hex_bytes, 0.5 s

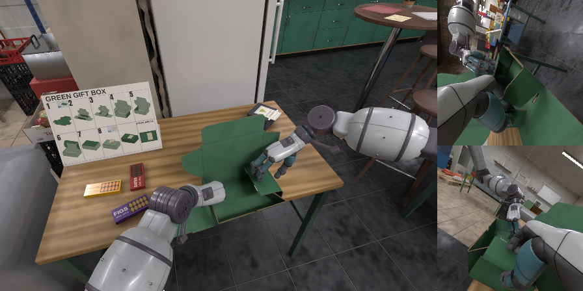R 169 626 517, -25 97 -7, -92 -26 -28, 56, tips 22 19 153, 30 95 155, 6 96 154. L -49 673 473, -17 77 61, -95 4 -32, 0, tips 18 -49 152, 30 -65 154, 5 -66 154. Base. Camera 1505, -1 68 73, 100 1 0

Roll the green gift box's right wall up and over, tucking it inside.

8008008008008008008218008008007FE80D8017F980C800800800800800800800FE77B198C8A080D6E98777EC76983B800800800
